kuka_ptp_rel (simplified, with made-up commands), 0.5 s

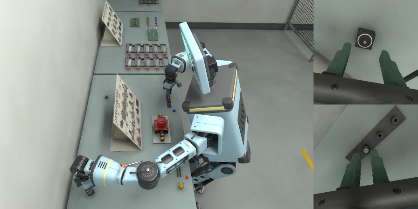R joints 106 66 -91 136 -99 87 -97, 350 -264 55, 0 0 -100, 22 98 0, 18. L joints 104 60 -79 57 85 -89 52, 550 573 64, -1 0 -100, -82 57 0, 50. Torso joints 428. Base. Camera 88 1047 1260, 18 -69 -70, -95 -30 4

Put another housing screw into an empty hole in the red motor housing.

R: PTP_REL {A1 -3.11, A2 -0.62, A3 -1.61, A4 -1.08, A5 -4.05, A6 -2.24, A7 -0.01}
